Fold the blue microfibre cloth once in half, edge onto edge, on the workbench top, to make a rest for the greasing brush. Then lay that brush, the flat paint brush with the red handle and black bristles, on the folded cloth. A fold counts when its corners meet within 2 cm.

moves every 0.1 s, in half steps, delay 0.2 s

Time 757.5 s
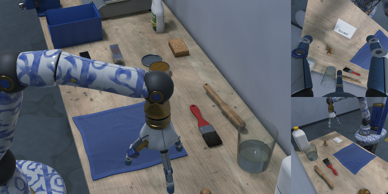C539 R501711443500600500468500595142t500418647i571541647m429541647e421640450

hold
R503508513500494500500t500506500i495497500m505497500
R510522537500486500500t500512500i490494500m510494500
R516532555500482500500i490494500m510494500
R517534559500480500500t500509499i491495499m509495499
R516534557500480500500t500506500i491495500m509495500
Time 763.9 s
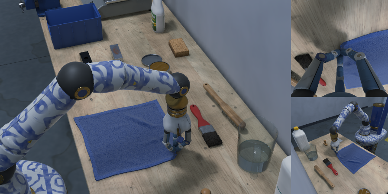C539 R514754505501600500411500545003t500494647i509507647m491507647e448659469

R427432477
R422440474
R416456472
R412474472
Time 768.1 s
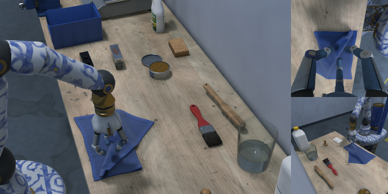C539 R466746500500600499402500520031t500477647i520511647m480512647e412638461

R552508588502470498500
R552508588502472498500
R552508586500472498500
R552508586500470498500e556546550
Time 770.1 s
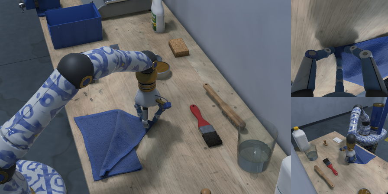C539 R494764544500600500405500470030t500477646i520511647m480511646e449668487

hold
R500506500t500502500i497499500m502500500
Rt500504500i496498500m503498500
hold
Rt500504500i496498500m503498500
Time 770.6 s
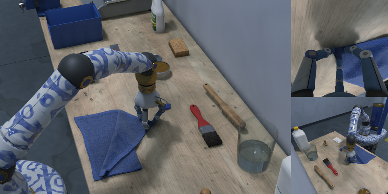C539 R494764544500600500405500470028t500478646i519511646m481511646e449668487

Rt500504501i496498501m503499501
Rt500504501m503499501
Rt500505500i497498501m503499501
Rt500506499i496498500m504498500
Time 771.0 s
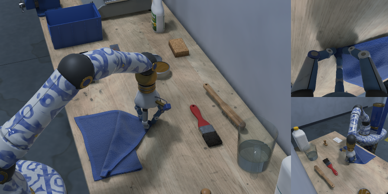C539 R493764544500600500405500470019t500483647i515508646m484509646e449668487

Rt500506499i496498500m504498500
Rt500505500i496498500m504498500
Rt500504500i496498500m504498500
Rt500505500i500500501m504498500
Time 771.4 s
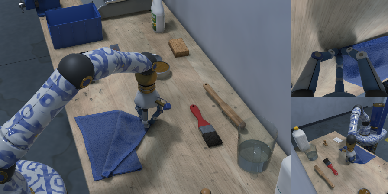C539 R493764544500600500405500470009t500489646i511506646m488507646e449668487

Rt500506500m504497500
Rt500502499i498499499m501499499
Rt500515491i482489489m517489489
Rt500527481i468481474m531481474
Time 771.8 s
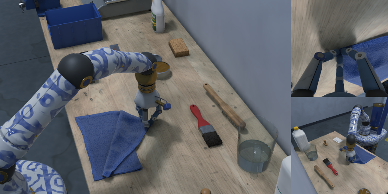C539 R494764544500600500405500470007t500492648i511507647m489507647e449668487

R498502500500500498500t500534473i460477460m539477461
R487482501500506492500i461477461m538477462
R473458502499512485500t500533474
R456436504499516479500i462477462
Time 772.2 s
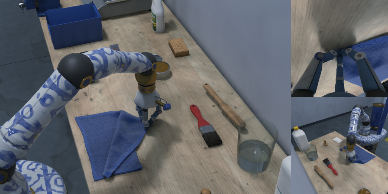C539 R493764544501600500404501471003t500493646i509506646m491507646e447665486

R445426508498518473500
R434426509497520470500
R428428510497522470500
R422436511497522470500
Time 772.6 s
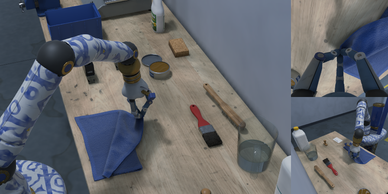C539 R483750546519598498403518483003t500493646i509506646m492507646e429651486

R415448511497522470500
R407464513497522470500
R411478512496520474500
R445490508497512485500
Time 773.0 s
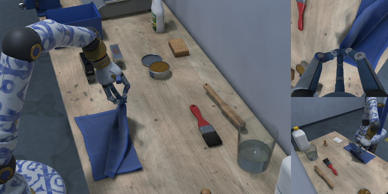C539 R466737548540591492408540498003t500493647i509506646m492507646e412644486

hold
hold
R502500500500500500500
hold
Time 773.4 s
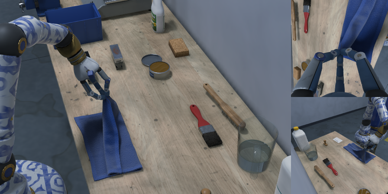C539 R456735549548587487413549504003t500493647i509506646m492507646e408644487

R500500500
hold
hold
R466510505499508487500
R435524508497516477500
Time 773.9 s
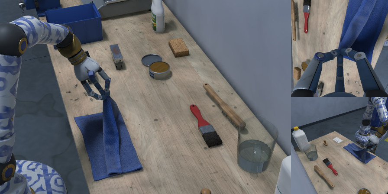C539 R456735549548587487413549504003t500493647i509506646m492507646e408644487

R424536509496520472500
R433546507498520473500
R439554506498520471500m536477463
R441556507498520473500
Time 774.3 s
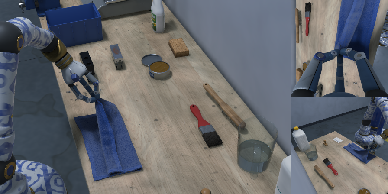C539 R444741550559578479423562513003t500493647i509505646m492507646e402648498

R447558506498518473500
R458558505498516475500
R468548505498514481500
R479534503499510485500
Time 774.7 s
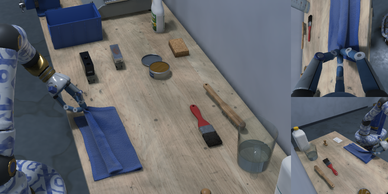C539 R432753551571564469440577522003t500493647i509505646m492507646e395660514

R490518500
R496506499500502498500
hold
hold
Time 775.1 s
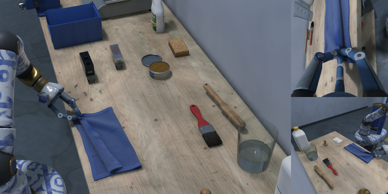C539 R428759552574557464449582525003t500493647i509505646m492507646e392666519

hold
hold
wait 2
R493482503
R488464506
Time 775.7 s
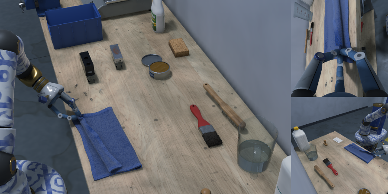C539 R428759552574557464449582525003t500493647i509505646m492507646e392666519

R487458505
R489464504
R494478501
R498492500
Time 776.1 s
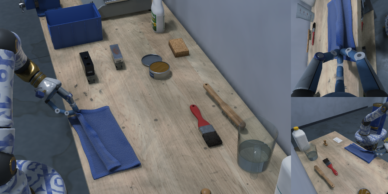C539 R426752553574557464449582525003t500493647i509505646m492507646e391662516

hold
hold
R496520501
R489538502
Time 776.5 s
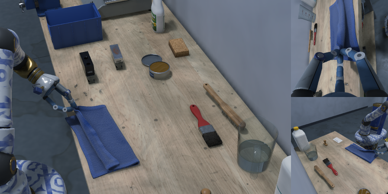C539 R425750553574557464449582525003t500493647i509505646m492507646e391662515

R487542503
R487536503
R492522500
hold
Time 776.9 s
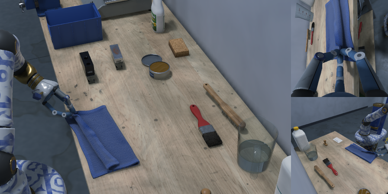C539 R423759553574557464449582525003t500493647i509505646m492507646e390667520

hold
R500498500
hold
hold
R500498500
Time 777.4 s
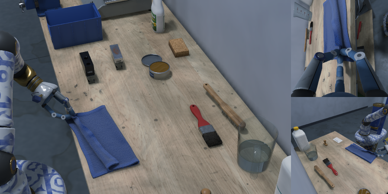C539 R422760553574557464449582525003t500493647i509505646m492507646e390667520

R500496500t500527480i467481470m531480471
Rt500509492i485491488m513490489
R500494500502500500500t500490499i505503499m493502499
R496476501510506502500t500486500i511507501m488505501
R493456503518514504500t500485501i512509502m487507502
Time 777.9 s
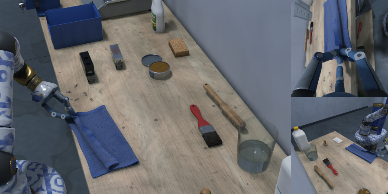C539 R422759553574557464449582526005t500489646i510504645m491506645e390667519

R499446506522518503500t500490501
R506444510522518503500t500497500i503502500m497502501
R516446510522518503500t500501500
R523454507520516503500i499499500
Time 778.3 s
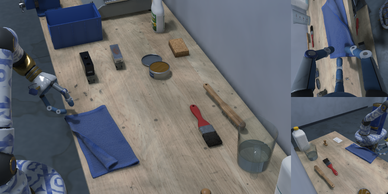C539 R422748555568565465451575544032t500476647i521512647m479512647e392659513

R515472506512510501500
R505490503504504501500
hold
R500500498
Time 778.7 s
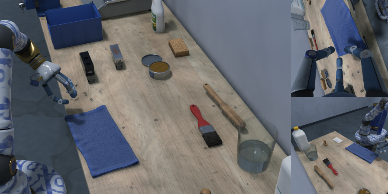C539 R425742556564569466454570555030t500477647i520511647m480512647e394656509

hold
Rt500492503i507504503m493504503
Rt500473505i524514505m476514505
Rt500453503i541523503m460523503
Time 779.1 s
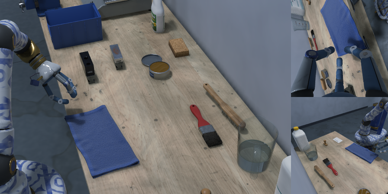C539 R425742556564569466454570555032t500476647i521512647m479512647e394656509

Rt500452498i543525497m457525497
Ri531518494m469518494
Rt500482495
Rm493504498
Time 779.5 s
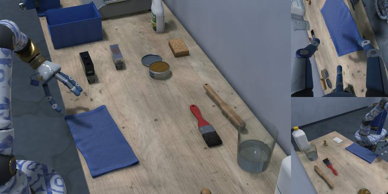C539 R425742556564569466454570555133t500424649i564537649m436537649e394656509

hold
Rt500500499i501501500
R506500499502500500500t500507500i497498500m503498500
R533502497508506500500t500512500i492495500m508495500
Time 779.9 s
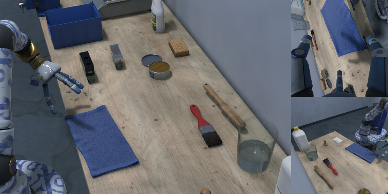C539 R425742556564569466454570555142t500417646i571541646m428541647e394656509

R565504494516514502500t500513500i489494500m510494500
R588506493524518503500t500510500i490494500m509495500
R601506490528520504500t500507500i490494500m509495499
R607506490530522505500t500505500i490494500m509495499
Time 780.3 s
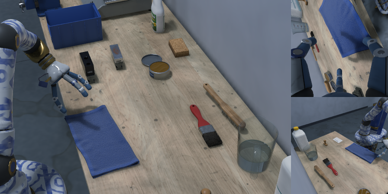C539 R437743555560573469458562566123t500431647i560535647m439535647e399654506

R607508490530522505500t500504500i490494500m509495500
R607506490528522502500t500505500i490494500m510494500
R607506490528520502500t500507500i490494500m511494500
R607508492530520503500t500508500i490494500m510494500
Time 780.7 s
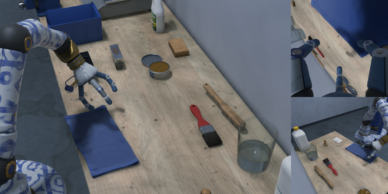C539 R461745553553581475470545584102t500437647i549528647m449529647e409652502

R605508489530522503500t500508500i490494496m510494498
R605506489528522502500t500508500i489494492m510494494
R607508492528520502500t500508500i489494488m510494491
R607510492530520503500t500508500i490494489m511494488
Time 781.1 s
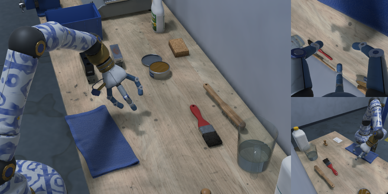C539 R484747551547587485484525596076t500447647i536520643m462522645e419654499

R605508489530520505500t500511494i491495493m510494491
R605508489528522504500t500512491i497498497m508495495
R607510492528522502500t500511488i497498499m503498498
R604510493530520503500t500512491i498499500m503499500
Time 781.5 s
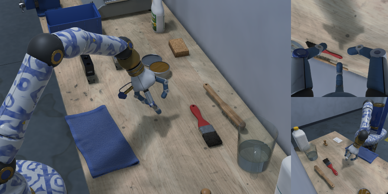C539 R508749550543590497501503600049t500460642i525514633m474515633e432659496

R599508490528520502500t500509495i499500500m501500500
R586508491524518501500t500505501i492496496m509495496
R569508495520514501500t500494503i499500500m501499500
R537504498t500499498
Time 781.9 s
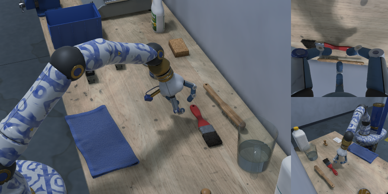C539 R530751548541591508516484597038t500472634i523513632m478513632e445668493

Rt500501497
Rt500504497
Rm499501500
R500500500m508496503
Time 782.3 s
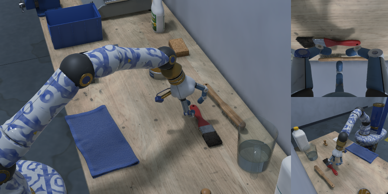C539 R534751548541590512519479596038t500471633i522513632m478513633e448671492

Rt500501500m497502505
Rm496502505
Rm491505506
Rm493504505
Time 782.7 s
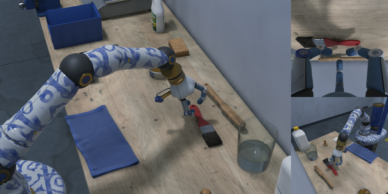C539 R535751548542590512519479596037t500472632i522513633m478513637e448671492

Rm494503505
Rm494503504
Rm494503504
Rm495503503
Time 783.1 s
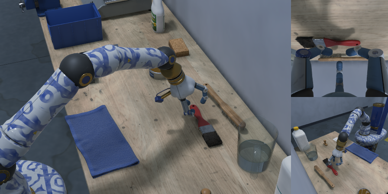C539 R535751548542590512519479596043t500472633i522513633m470517643e448671492

hold
hold
R505524497502502500500
R507550495502504500500
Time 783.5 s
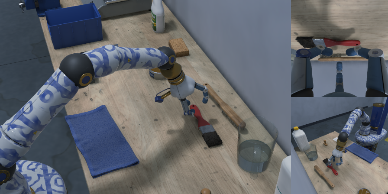C539 R535751548542590512519479596047t500473633i522513633m465520646e448671492

R507560495500504500500
R504556499
R502544498
R500534498
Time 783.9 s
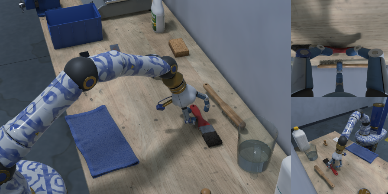C539 R536763547542590511521478595047t500473633i522513633m465520646e451676494

R500516500
hold
hold
Rm511494502
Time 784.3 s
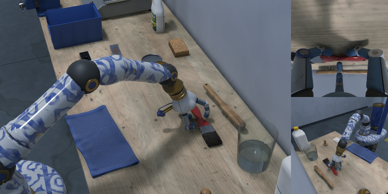C539 R536767547542590511521478595046t500473632i522514632m465520646e451678495

Rm509495503
Rm509495503
Rm511494501
Rm513493499
Rt500499501i502500501m514492497
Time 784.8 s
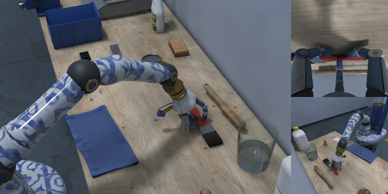C539 R536767547542590511521478595039t500473632i522514632m474515650e452678495

Rm515491496
hold
hold
hold
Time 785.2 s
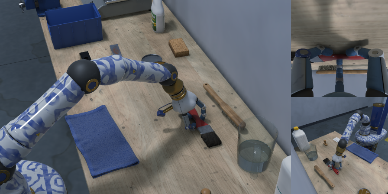C539 R536767547542590511521478595034t500473632i523513632m481511650e451678495

R498490500
R496472499
R492452498i499503500m509494496
R484442496
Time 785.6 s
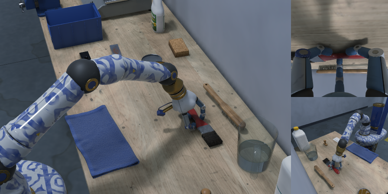C539 R536764547542590511521478595034t500472633i524511632m483510650e451676494

R471446493
R461456491
R471474491
hold
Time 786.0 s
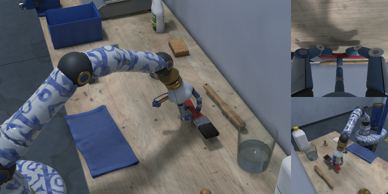C539 R530753546542590511521478595034t500472633i524512632m483510650e445667491

hold
hold
R460498495
R421496488500498500500
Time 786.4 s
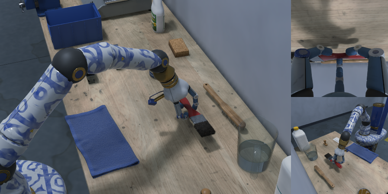C539 R529752545542590511521478595034t500472633i524512632m483510650e444666491

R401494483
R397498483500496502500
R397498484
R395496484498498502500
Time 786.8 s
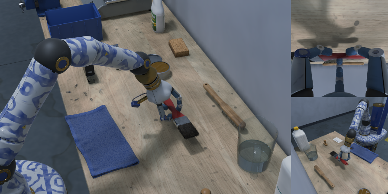C539 R509752542542590512519478596034t500472633i524512632m483510650e432654488

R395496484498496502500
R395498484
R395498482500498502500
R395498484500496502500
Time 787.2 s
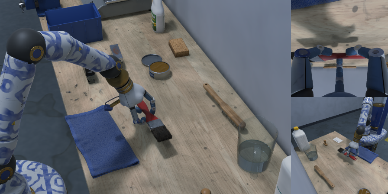C539 R486751538541590513517478596034t500472633i524512632m483510650e417645484

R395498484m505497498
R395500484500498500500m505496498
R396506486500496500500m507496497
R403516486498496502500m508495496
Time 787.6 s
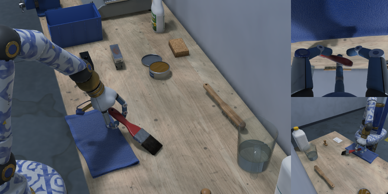C539 R463751535541590515515478596028t500472633i523515632m491505646e404639477

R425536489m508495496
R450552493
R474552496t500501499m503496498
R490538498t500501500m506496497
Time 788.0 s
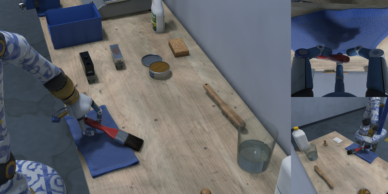C539 R446758532541590515513478597022t500472633i523515632m499501643e399638478

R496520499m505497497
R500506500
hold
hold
